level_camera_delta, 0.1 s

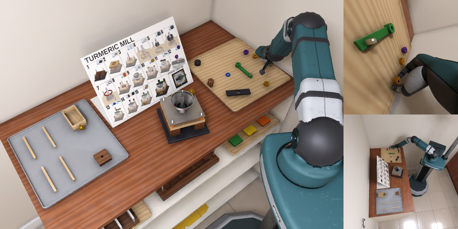R 435 1008 1106, 48 84 25, -48 1 88, 10, tips 15 29 124, 15 63 125, 7 44 65. Base. Camera 1029, -1 78 62, 100 1 0

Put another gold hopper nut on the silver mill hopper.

R498495499500500500490t501509498i501492498m500500498
